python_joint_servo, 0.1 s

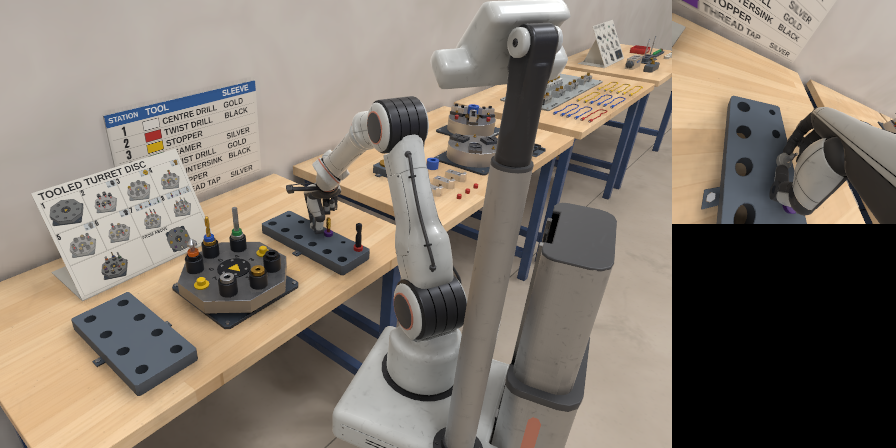R joints 41 24 106 -27 17 25, 552 -428 32, -1 0 -100, 64 -77 -1, 8, tips 25 46 154, 25 89 155, 9 62 94, -14 58 84, -30 58 76. Torso joints 449. Base. Camera -131 803 855, 39 -78 -50, -89 -45 1
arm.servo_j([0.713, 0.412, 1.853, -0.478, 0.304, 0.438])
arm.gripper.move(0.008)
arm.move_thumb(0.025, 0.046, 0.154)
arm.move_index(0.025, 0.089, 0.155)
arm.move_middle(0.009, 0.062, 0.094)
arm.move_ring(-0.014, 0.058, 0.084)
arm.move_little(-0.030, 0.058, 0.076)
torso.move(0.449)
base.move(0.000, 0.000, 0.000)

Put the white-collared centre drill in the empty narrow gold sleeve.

arm.servo_j([0.712, 0.382, 1.840, -0.439, 0.352, 0.374])
arm.gripper.move(0.000)
arm.move_thumb(0.028, 0.068, 0.143)
arm.move_index(0.029, 0.067, 0.144)
arm.move_middle(0.009, 0.063, 0.090)
arm.move_ring(-0.015, 0.059, 0.081)
arm.move_little(-0.030, 0.059, 0.073)
